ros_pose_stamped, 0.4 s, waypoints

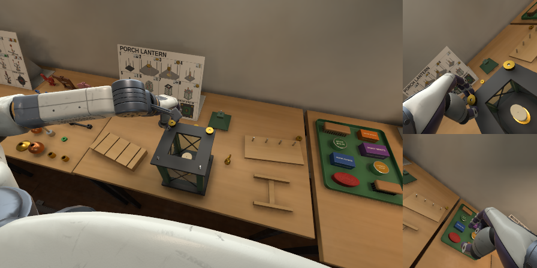R 416 -407 1107, 0 0 -100, 100 -2 0, 22, tips 15 21 124, 15 73 125, 6 43 74, -10 40 66, -21 40 59. L 460 205 985, 0 0 -100, -99 17 0, 30, tips 16 -24 124, 24 -70 126, 7 -70 125, -10 -40 66, -21 -39 60. Base. Head 14 55. Camera 119 17 1455, 56 14 -82, 24 -97 0
right_pose: {position: {x: 0.4156, y: -0.4067, z: 1.1071}, orientation: {x: 0.715, y: 0.699, z: 0.001, w: 0.001}}
right_gripper: {position: 0.0222}
right_thumb: {thumb_x: 0.0150, thumb_y: 0.0211, thumb_z: 0.1243}
right_index: {index_x: 0.0150, index_y: 0.0733, index_z: 0.1249}
right_middle: {middle_x: 0.0060, middle_y: 0.0434, middle_z: 0.0740}
right_ring: {ring_x: -0.0102, ring_y: 0.0405, ring_z: 0.0660}
right_little: {little_x: -0.0212, little_y: 0.0395, little_z: 0.0594}
left_pose: {position: {x: 0.4603, y: 0.2048, z: 0.9847}, orientation: {x: 0.645, y: -0.765, z: 0.001, w: 0.003}}
left_gripper: {position: 0.0303}
left_thumb: {thumb_x: 0.0158, thumb_y: -0.0242, thumb_z: 0.1240}
left_index: {index_x: 0.0237, index_y: -0.0695, index_z: 0.1256}
left_middle: {middle_x: 0.0066, middle_y: -0.0695, middle_z: 0.1248}
left_ring: {ring_x: -0.0100, ring_y: -0.0401, ring_z: 0.0663}
left_little: {little_x: -0.0211, little_y: -0.0387, little_z: 0.0598}
base: {forward: 0.0000, left: 0.0000, turn_left: 0.000}
head: {pan: 0.240, tilt: 0.961}

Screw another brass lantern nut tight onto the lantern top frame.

right_pose: {position: {x: 0.4159, y: -0.4069, z: 1.1068}, orientation: {x: 0.715, y: 0.699, z: 0.001, w: 0.001}}
right_gripper: {position: 0.0221}
right_thumb: {thumb_x: 0.0149, thumb_y: 0.0206, thumb_z: 0.1242}
right_index: {index_x: 0.0149, index_y: 0.0728, index_z: 0.1248}
right_middle: {middle_x: 0.0058, middle_y: 0.0440, middle_z: 0.0740}
right_ring: {ring_x: -0.0102, ring_y: 0.0401, ring_z: 0.0655}
right_little: {little_x: -0.0209, little_y: 0.0396, little_z: 0.0595}
left_pose: {position: {x: 0.4613, y: 0.2041, z: 0.9850}, orientation: {x: 0.880, y: -0.475, z: 0.000, w: 0.001}}
left_gripper: {position: 0.0210}
left_thumb: {thumb_x: 0.0147, thumb_y: -0.0282, thumb_z: 0.1246}
left_index: {index_x: 0.0237, index_y: -0.0635, index_z: 0.1256}
left_middle: {middle_x: 0.0066, middle_y: -0.0649, middle_z: 0.1254}
left_ring: {ring_x: -0.0101, ring_y: -0.0402, ring_z: 0.0662}
left_little: {little_x: -0.0208, little_y: -0.0386, little_z: 0.0598}
base: {forward: 0.0000, left: 0.0001, turn_left: 0.000}
